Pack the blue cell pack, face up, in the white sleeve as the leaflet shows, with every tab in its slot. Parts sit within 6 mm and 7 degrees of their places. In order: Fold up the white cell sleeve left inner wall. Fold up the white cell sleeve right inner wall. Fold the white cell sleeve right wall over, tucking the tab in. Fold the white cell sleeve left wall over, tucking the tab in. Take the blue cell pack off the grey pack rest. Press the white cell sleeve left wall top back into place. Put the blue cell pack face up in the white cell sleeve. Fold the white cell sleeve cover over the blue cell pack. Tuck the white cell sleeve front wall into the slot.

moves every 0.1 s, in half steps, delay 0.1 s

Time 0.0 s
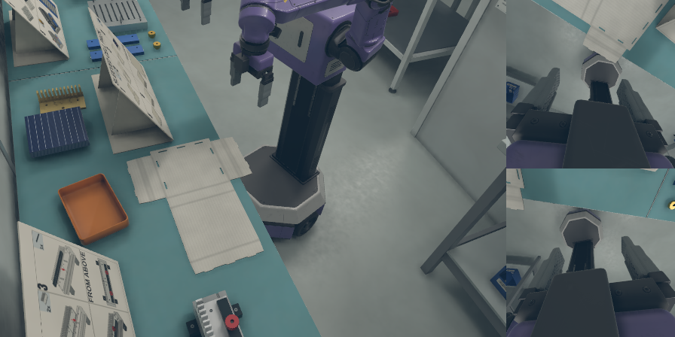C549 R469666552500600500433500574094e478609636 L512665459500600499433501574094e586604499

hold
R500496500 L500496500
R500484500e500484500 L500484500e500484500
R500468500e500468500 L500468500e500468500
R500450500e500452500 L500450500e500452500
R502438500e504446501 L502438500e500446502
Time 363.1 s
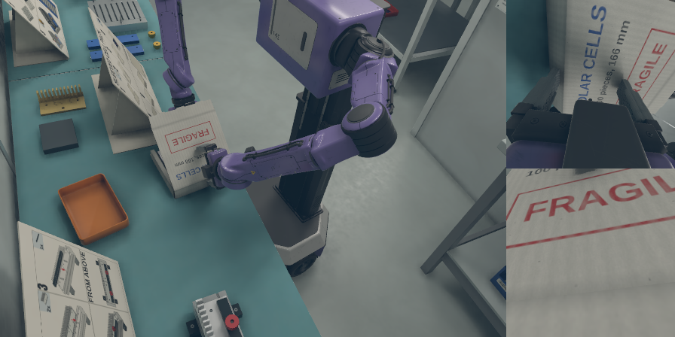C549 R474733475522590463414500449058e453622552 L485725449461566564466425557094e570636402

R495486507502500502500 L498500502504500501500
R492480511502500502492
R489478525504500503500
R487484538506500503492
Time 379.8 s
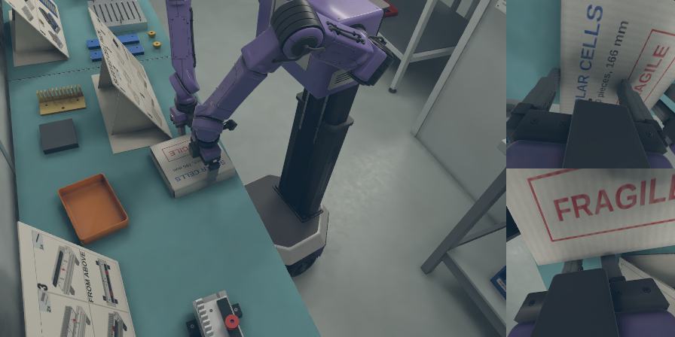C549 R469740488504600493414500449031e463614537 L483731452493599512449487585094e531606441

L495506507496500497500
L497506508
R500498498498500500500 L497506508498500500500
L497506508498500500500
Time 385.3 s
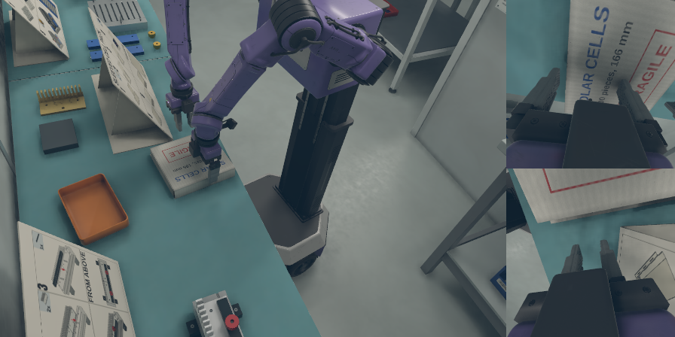C549 R465736499504600492414499449031e461609546 L484730450496600507449492585094e530604444

hold
hold
R501492504 L502494498
R503486507500500500506 L504486499
R506478511 L505476497
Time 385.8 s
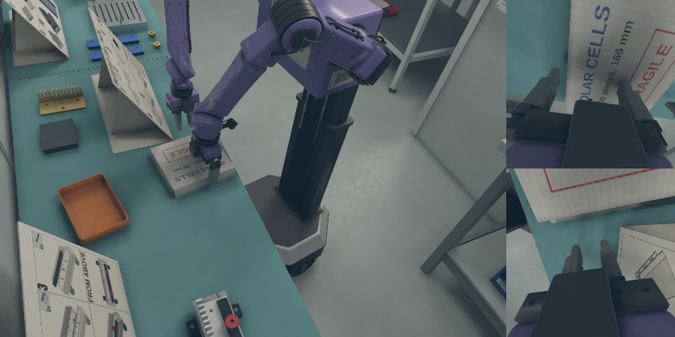C549 R465736499504600492414499449031e461608546 L485730450496600507449492585094e530604444

R508472514502500500507 L507470497498500500500
R509466516e506474523 L509464496
R507462518502500500507e507472528 L511460496
R509460520502500500500e509468530 L513458494498500498500
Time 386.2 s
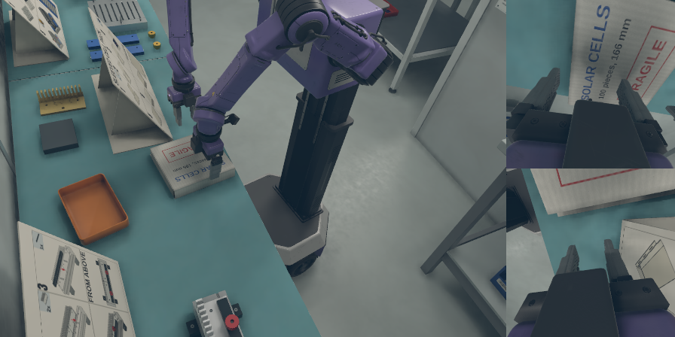C549 R466731501504600493414500449050e462604549 L486725450496600506449493586094e533600444

R509456520502500502509e511466530 L516456493496500497500
R508454522504500503500e515464531 L518456493496500497500
R508452524504500503509 L520454491496500497500
R508452524504500501500 L522454492496500497500
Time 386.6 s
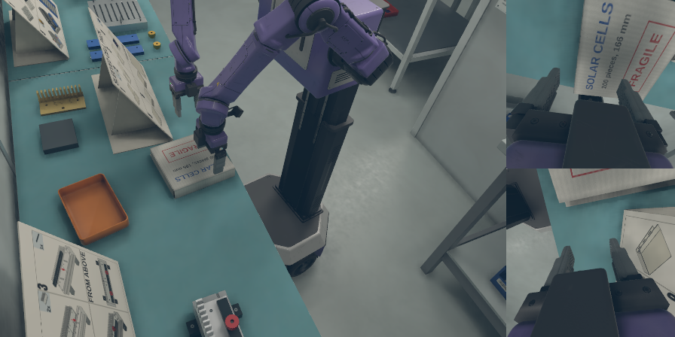C549 R467723505503600494414499449068e464598554 L489717449497600505449495586094e537594445

R508450524504500501509 L522454490496500497500
R506452523506500501500 L526456490496500497500
R506454523506500503508 L526458490496500497500
R504458523 L528460491496500497500
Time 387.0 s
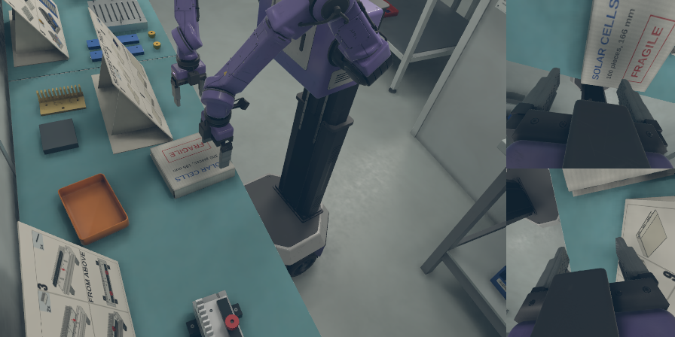C549 R468713509501600496414499449085e468591562 L493708447499600502449497586094e545587447

R504460521504500501505 L528462491
R502464521504500501500 L526466490
R503466519504500501504 L524470492498500498500
R501472514 L519476493496500497500
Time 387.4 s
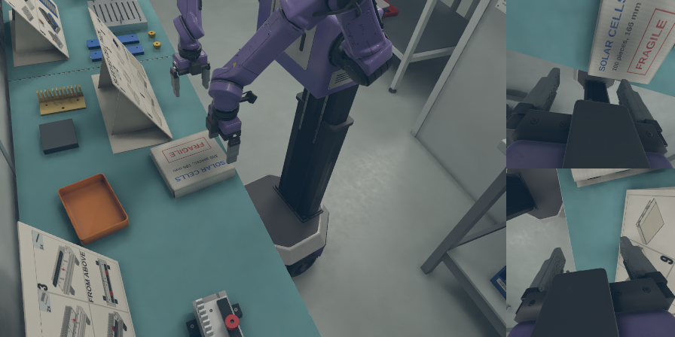C549 R469707513500600498414499449094e471587568 L498702445499600501449499586094e551583448

R502478513 L515482495
R501486508 L509488497
hold
hold
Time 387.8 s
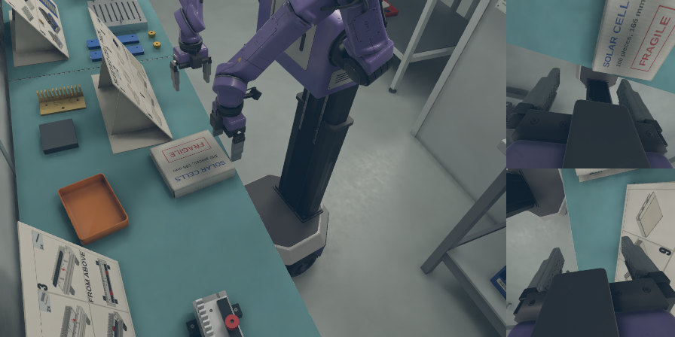C549 R469704515500600499414500449094e472586571 L500700445500600500449501586094e554581449

hold
hold
hold
L502500500
